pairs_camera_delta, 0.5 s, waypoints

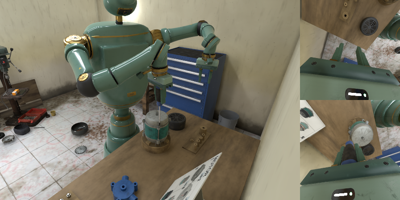R 45 -4 774, 6 86 51, -58 -38 72, 29. L 308 -111 996, -1 88 47, -91 -20 36, 40. Base. Camera 676, 1 -88 -47

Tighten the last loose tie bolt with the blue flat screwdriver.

R: position x=-2 y=+7 z=+3 rotation rx=+0.0 ry=+0.9 rz=+0.5 grip=-10 | L: position x=+0 y=+0 z=+0 rotation rx=-0.2 ry=-0.2 rz=+0.1
